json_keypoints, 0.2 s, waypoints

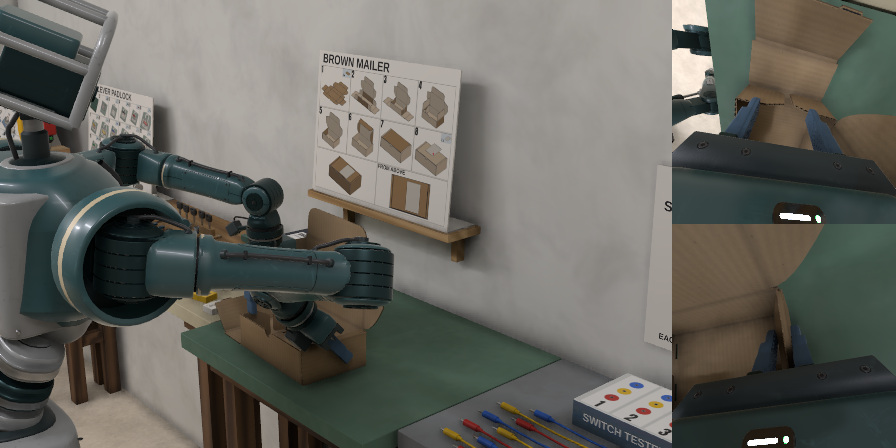R 495 -96 36, 65 -2 -76, -5 -100 -1, 20. L 485 108 73, 1 0 -100, 100 -5 1, 65. Base. Camera -481 -1338 768, 59 75 -30, 78 -62 -2
{"right": {"points": [417.4, -92.7, 127.6, 495.8, -75.8, 36.1, 494.0, -115.6, 35.9]}, "left": {"points": [483.4, 107.5, 193.3, 527.3, 105.4, 73.9, 442.6, 109.7, 72.8]}, "base": [0.0, 0.0, 0.000]}

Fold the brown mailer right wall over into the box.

{"right": {"points": [419.3, -97.4, 125.7, 497.2, -86.3, 33.9, 495.8, -116.1, 34.0]}, "left": {"points": [485.1, 108.7, 183.3, 527.8, 106.8, 63.3, 442.4, 111.1, 63.3]}, "base": [-0.1, 0.0, 0.000]}
